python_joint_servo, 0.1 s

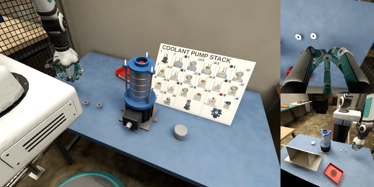R joints -37 40 121 0 18 -11, 401 255 134, 0 0 -100, 67 74 0, 21, tips 0 -18 146, 17 -5 146, 11 15 146, -11 15 146, -18 -6 146. Torso joints 804. Base. Camera 34 -304 584, 66 33 -68, 48 -88 3
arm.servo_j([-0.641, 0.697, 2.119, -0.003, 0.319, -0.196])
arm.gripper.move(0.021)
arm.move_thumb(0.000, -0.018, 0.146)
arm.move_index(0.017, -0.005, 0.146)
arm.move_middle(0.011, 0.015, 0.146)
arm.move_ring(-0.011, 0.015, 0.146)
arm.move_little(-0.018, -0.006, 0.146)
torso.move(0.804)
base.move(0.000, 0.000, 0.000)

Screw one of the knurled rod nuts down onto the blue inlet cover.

arm.servo_j([-0.641, 0.563, 2.152, -0.008, 0.426, -0.344])
arm.gripper.move(0.007)
arm.move_thumb(0.000, -0.007, 0.139)
arm.move_index(0.000, 0.000, 0.136)
arm.move_middle(0.001, 0.001, 0.136)
arm.move_ring(-0.001, 0.001, 0.136)
arm.move_little(0.000, 0.000, 0.136)
